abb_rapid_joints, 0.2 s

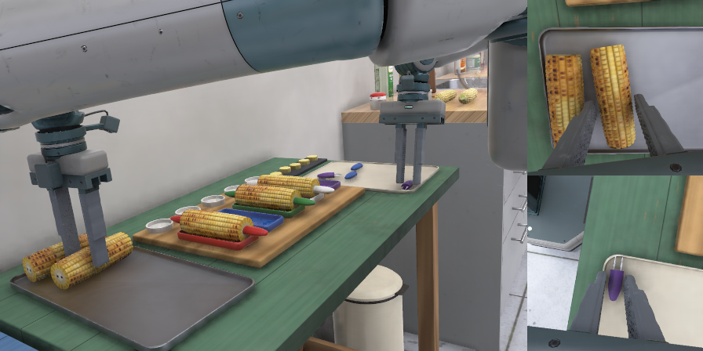R joints 76 82 -95 138 -96 67 143, 362 -331 24, -1 26 -97, 100 3 0, 24. L joints 84 38 -91 86 -95 85 -38, 678 256 40, 0 0 -100, -100 -8 0, 52. Torso joints 706. Base. Camera 23 654 321, 57 -78 -25, -82 -57 -10
T_ROB_R: MoveAbsJ [76.0,82.0,-94.6,138.3,-96.3,67.0,143.4], vmax, fine, tool0;
T_ROB_R: g_MoveTo 24.1;
T_ROB_L: MoveAbsJ [83.8,38.5,-90.7,85.5,-94.6,85.1,-38.0], vmax, fine, tool0;
T_ROB_L: g_MoveTo 52.3;
Set_torso [706.0];
Set_base [0.0,0.0,0.0];

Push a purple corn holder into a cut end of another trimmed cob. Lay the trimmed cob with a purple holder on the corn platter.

T_ROB_R: MoveAbsJ [75.3,81.9,-94.9,138.1,-97.3,66.3,143.3], vmax, fine, tool0;
T_ROB_L: MoveAbsJ [82.9,38.4,-90.9,85.4,-95.4,84.2,-37.8], vmax, fine, tool0;
Set_base [0.0,0.1,0.0];
